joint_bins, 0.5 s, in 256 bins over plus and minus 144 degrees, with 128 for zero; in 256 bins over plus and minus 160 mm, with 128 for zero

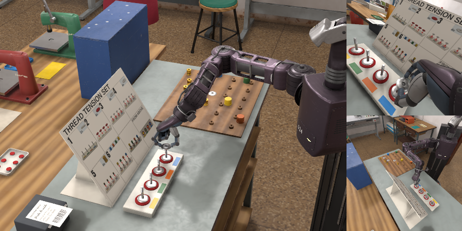R joints 87 57 -92 113 51 -64 90, 545 -177 79, 10 28 -96, 95 -32 0, 18, tips 14 18 91, 14 59 92, 6 38 53, -9 36 47, -18 35 43. Torso joints 606. Base. Camera 834 1130 1127, -19 -80 -57, -97 25 -2

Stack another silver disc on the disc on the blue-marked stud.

127 126 127 127 127 126 128 11 128 128 128 128 128 128 128 128 128 128 128 128 128 128 128 128 128 128 128
